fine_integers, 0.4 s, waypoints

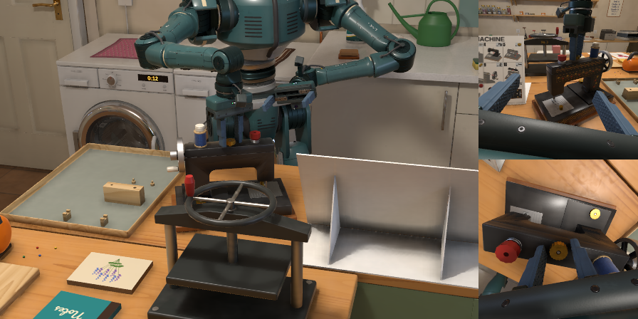R 566 -282 216, 0 0 -100, 27 -96 0, 37. L 414 -72 229, 76 -64 -6, -64 -74 -21, 110. Base. Camera 2088 -742 888, -87 27 -42, 31 95 -3
56637,-28199,21646,31089,4239,6,3671,41448,-7228,22902,18602,-9161,18959,10966,0,0,0

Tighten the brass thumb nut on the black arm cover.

56650,-28212,21633,31125,4234,19,0,41445,-7234,22904,18602,-9162,18959,10966,-2,-2,-1
